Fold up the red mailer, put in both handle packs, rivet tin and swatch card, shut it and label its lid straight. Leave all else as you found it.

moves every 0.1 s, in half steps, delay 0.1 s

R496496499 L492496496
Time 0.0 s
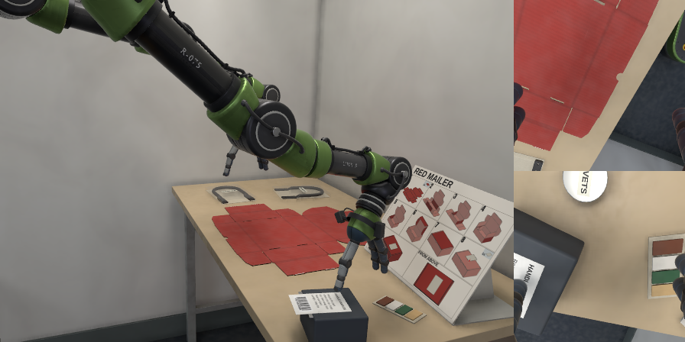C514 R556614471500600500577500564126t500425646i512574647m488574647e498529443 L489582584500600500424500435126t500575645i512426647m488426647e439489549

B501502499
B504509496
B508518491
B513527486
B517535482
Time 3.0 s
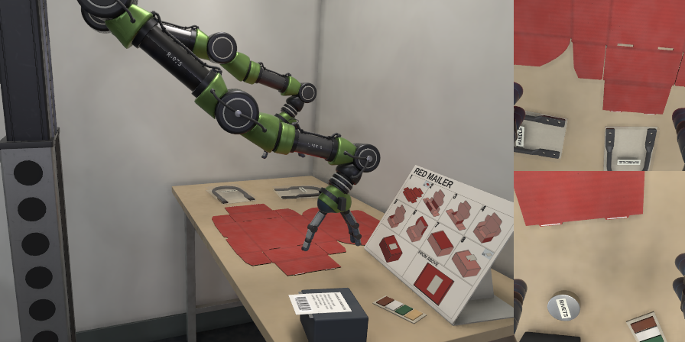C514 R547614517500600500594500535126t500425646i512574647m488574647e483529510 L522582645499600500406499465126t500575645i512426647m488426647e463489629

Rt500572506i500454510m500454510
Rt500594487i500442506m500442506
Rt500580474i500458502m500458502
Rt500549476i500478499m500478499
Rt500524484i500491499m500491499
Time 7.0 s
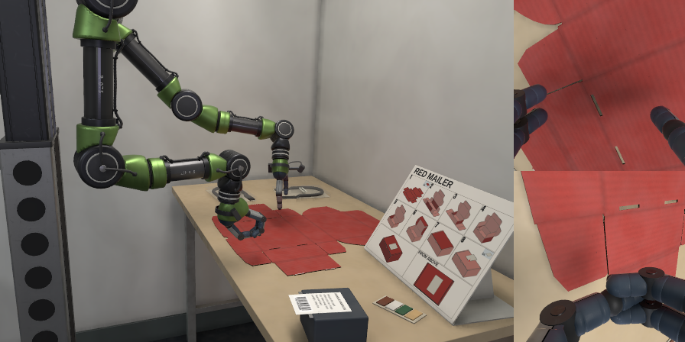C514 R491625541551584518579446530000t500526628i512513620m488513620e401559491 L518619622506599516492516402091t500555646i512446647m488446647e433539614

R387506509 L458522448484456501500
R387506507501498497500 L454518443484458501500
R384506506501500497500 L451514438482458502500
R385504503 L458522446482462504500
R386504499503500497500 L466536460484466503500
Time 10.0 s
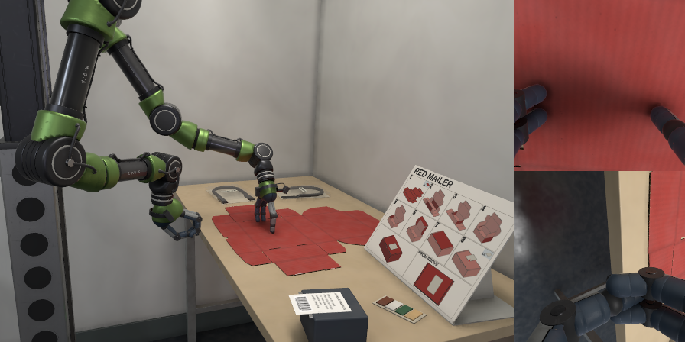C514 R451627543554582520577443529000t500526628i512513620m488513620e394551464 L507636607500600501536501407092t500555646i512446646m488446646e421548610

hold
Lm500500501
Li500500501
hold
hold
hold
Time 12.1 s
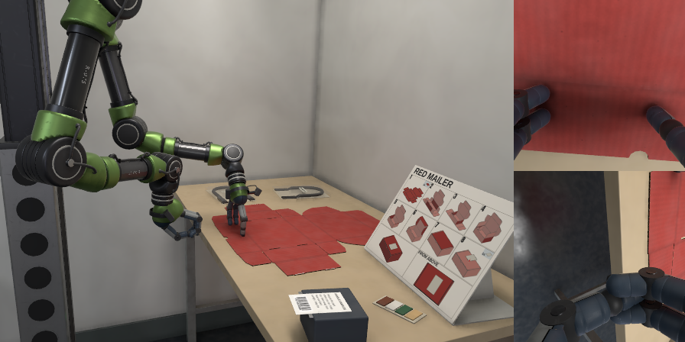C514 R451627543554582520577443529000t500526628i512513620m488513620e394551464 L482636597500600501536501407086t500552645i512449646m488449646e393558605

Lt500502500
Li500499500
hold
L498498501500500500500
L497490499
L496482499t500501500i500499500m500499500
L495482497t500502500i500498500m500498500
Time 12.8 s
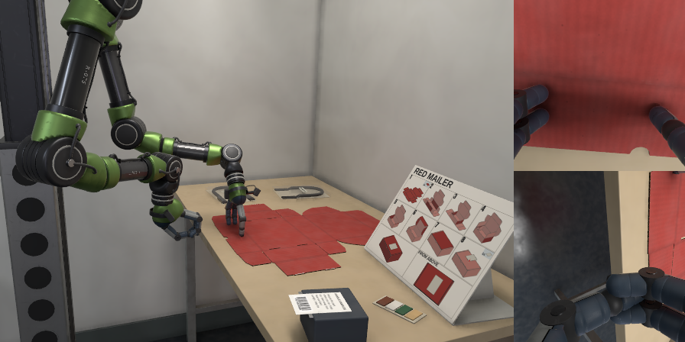C514 R451627543554582520577443529000t500526628i512513620m488513620e394551464 L481635597500600501535501406089t500554645i512448646m488447646e392559604

L496488499498500501500
hold
hold
hold
hold
L497498499 B507500500
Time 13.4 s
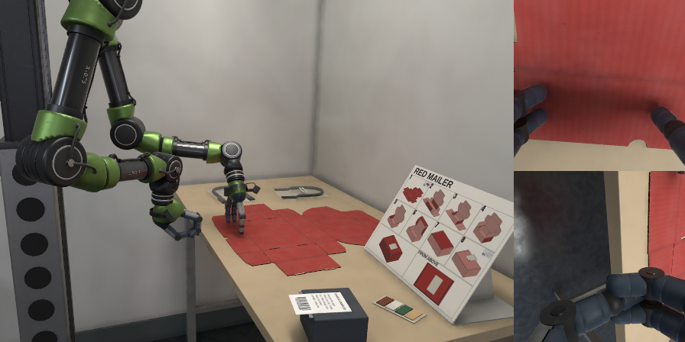C514 R451627543554582520577443529000t500526628i512513620m488513620e394551464 L481633597500600500535500406092t500555645i512446646m488446646e391559604

B520500500
B535500501
B545500501
B549500502
B546500501
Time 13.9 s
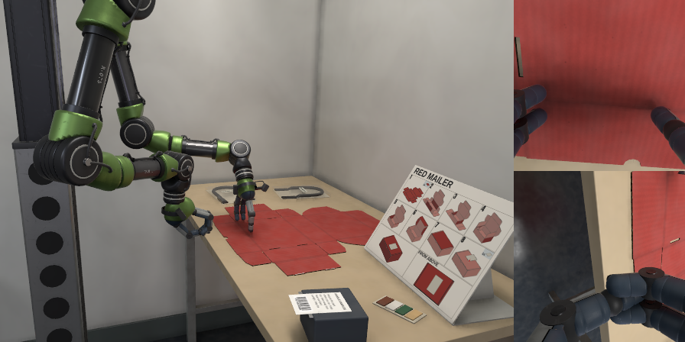C514 R462626547554582521576442529000t500526628i512513620m488513620e406551468 L491633601500600500536500407092t500555645i512446646m488446646e403559609

B537500501
B522500500
hold
hold
L493496498
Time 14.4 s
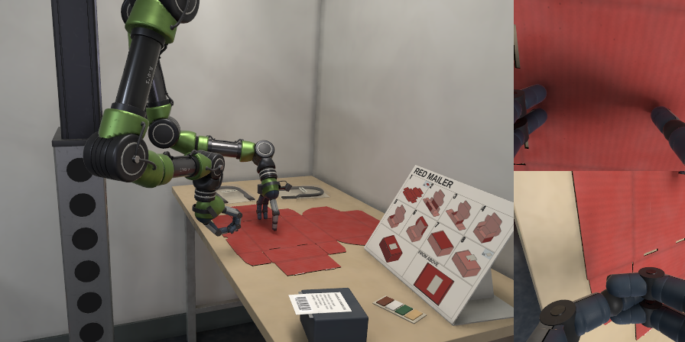C514 R479627554553582520577443529000t500526628i512513620m488513620e421551473 L508634607499600500536500407092t500555645i512446646m488446646e416559614

hold
hold
hold
hold
hold
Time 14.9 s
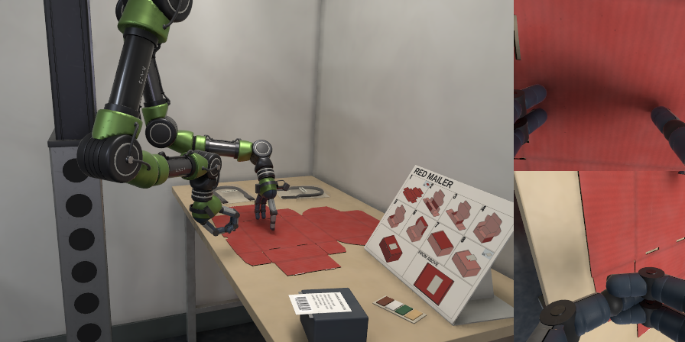C514 R478627553553582520577443529000t500526628i512513620m488513620e421551474 L507634607500600500536500407092t500555645i512446646m488446646e417559614

hold
hold
hold
hold
hold
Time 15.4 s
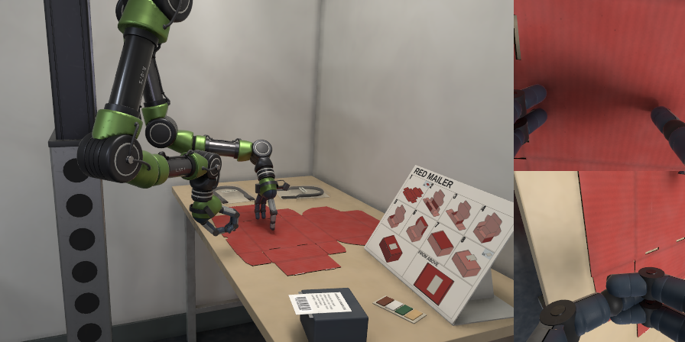C514 R477627553553582521577443529000t500526628i512513620m488513620e420551474 L507633607500600500536500407092t500555645i512446646m488446646e417559614

Ri500499494m500499494
Rt500468520i500506508m500506508
Rt500436525i500527524m500527524
Rt500413521i500552527m500552527
Rt500409515i500556521m500556521
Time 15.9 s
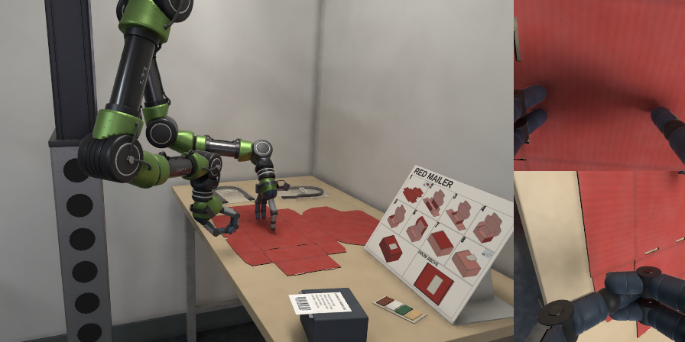C514 R477627553553582520577443529000t500521633i512512627m488512627e421551474 L507633607500600500536500407092t500555645i512446646m488446646e417559614

Rt500426502i500553506m500553506
Rt500470493
Rt500487496i500510498m500510498
Rt500494498i500504499m500504499
L497502499
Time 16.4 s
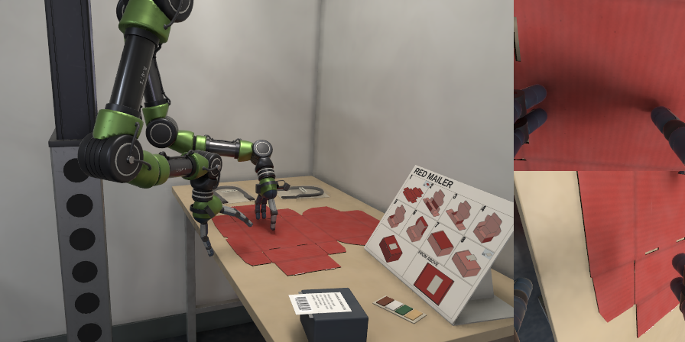C514 R477627553553582520577443529126t500428647i512572647m488573647e421551474 L507633607500600500536500407092t500555645i512446646m488446646e417559614

Rt500499499 L497512499
L498520501
L498518501
L498514501
L498508501
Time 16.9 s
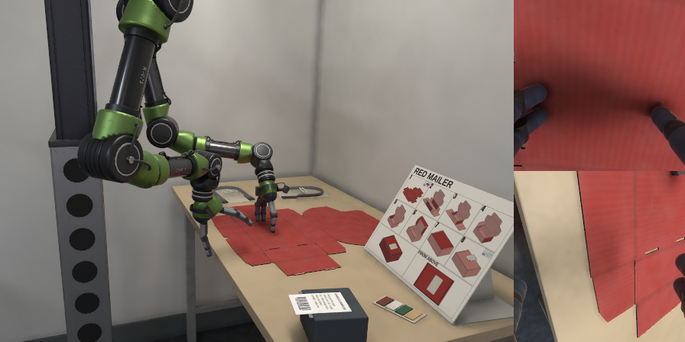C514 R477627553553582520577443529126t500425645i512574647m488574647e421551474 L507636607500600500536500407092t500555645i512446646m488446646e418558614

hold
L498506501
Lm500501501
L498504501
Li500501501
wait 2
R501496502499500503500t500507500i500493500m500493500
R501494504498500507500t500512500i500488500m500488500
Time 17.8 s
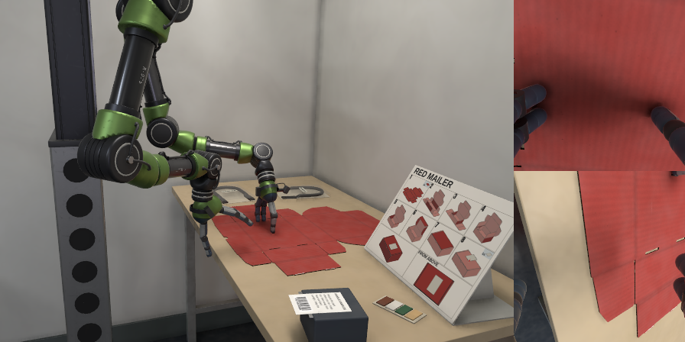C514 R477627553553582521577443529126t500425645i512574647m488574647e421551474 L507636607500600501536501407093t500555645i512446647m488445647e418559614

R502492506495500512500t500512500i500488500m500489500
R504494505493500517500t500511500i500489500m500489500
R506496506491500518500t500511500i500489500m500489500
R507498508492500520500t500511500i500489500m500489500 Lm500501500
R507502508492500520500t500511500i500489500m500489500
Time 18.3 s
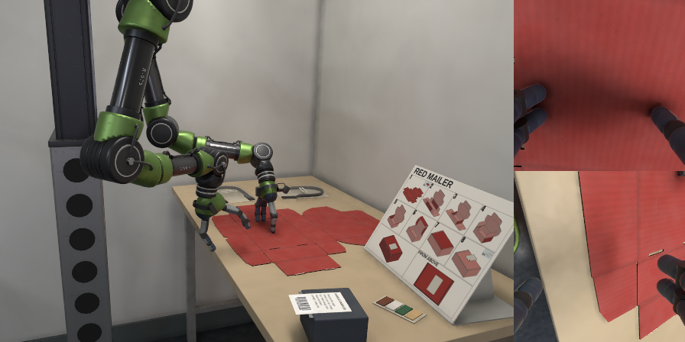C514 R478626554545587517582452531095t500443646i512555647m488555647e421553480 L507636607500600501536501407093t500555645i512446647m488446647e418559614

R509504510493500519500t500511498i500489497m500489498
R509510508492500520500t500511494i500489493m500489494
R511516507492502520500t500512488i500487487m500488488
R511520509492500520500t500513486i500488487m500488486
R511524507493500517500t500511489i500489490m500489489
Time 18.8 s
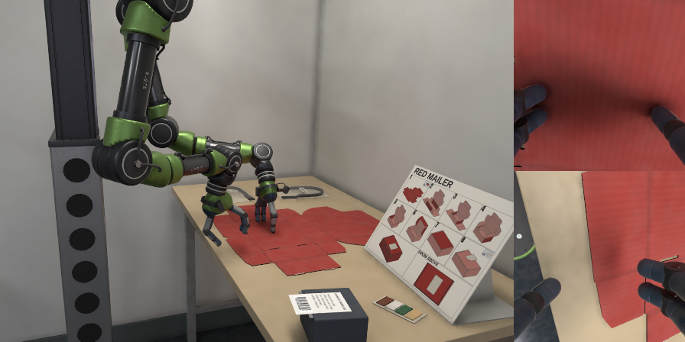C514 R479627555534593513587464533062t500460640i512538640m488539641e423556488 L507636607500600501536501407093t500555645i512446647m488446647e418559614

R509520508494500514500t500511494i500491495m500490494
R506516504t500504498i500498498m500498499 Lm500502500
R503508503497500505500t500503500i500497500m500497500
R500504500499500503500t500506498i500496499m500496499
Rt500512494i500490497m500490496 L498504501
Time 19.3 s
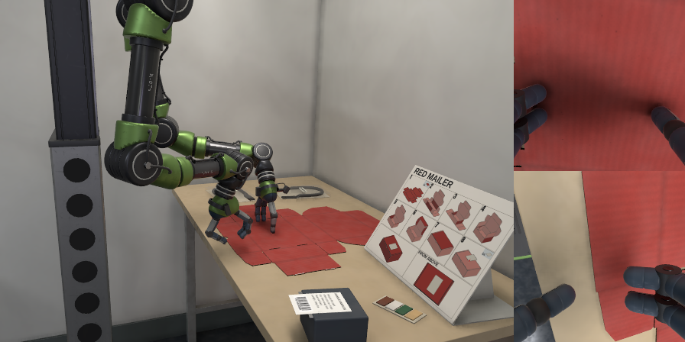C514 R481632557525596509590474534037t500473630i512526630m488527631e427558494 L507636607500600501536501407092t500555645i512446647m488446646e418559614

Rt500503499i500498500m500498499
R500500500t500497502i500502501m500501501
Ri500504502 Li500501500
R500502500t500496502 Lt500500501m500500501
R500506500499500503500
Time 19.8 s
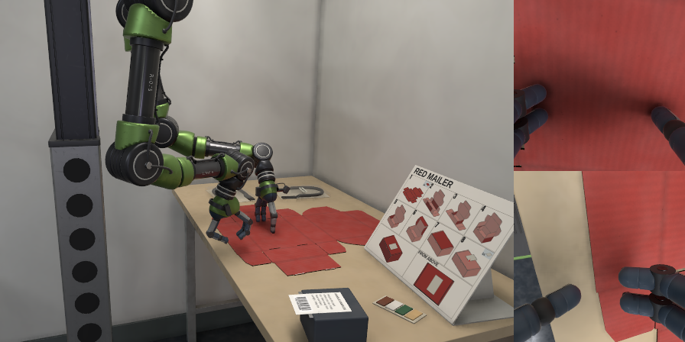C514 R481632556524597509590474534031t500476629i512524630m488524630e427558494 L507636607500600501536501407092t500555645i512446647m488446646e418559614

R503514501497500505500
R503520503498500507500 L498504501
R505524503497500509500
R505528503497500509500 Lt500500499i500499500
R505526503497500509500
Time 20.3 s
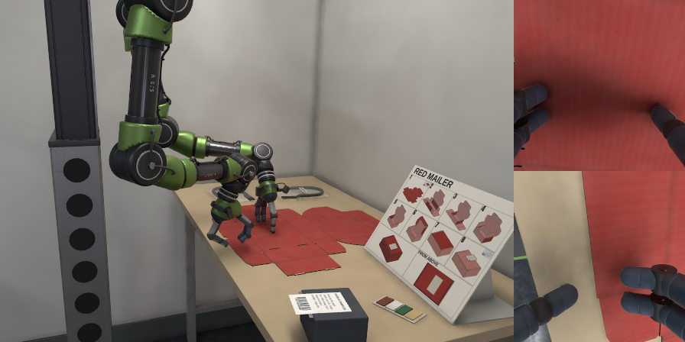C514 R482635557520598508591478535033t500474630i512524631m488524630e429559498 L507636607500600500536500407092t500555646i512446647m488446647e418559614

R503520503 Lm500499500
R503512501
R500506500499500503500
hold
hold
